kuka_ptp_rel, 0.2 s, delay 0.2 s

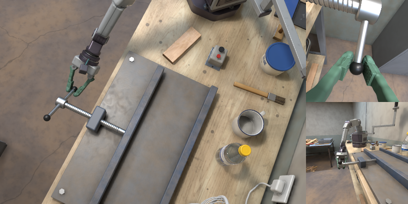R joints -11 94 56 -44 -33 21, 627 201 893, 68 51 -53, 63 -78 5, 14. Camera 532 578 1949, -14 -22 -96, -94 34 6

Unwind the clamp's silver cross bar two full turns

PTP_REL {A1 -0.60, A2 5.08, A3 -11.32, A4 -10.79, A5 3.55, A6 12.36}
GRIP(9.9)
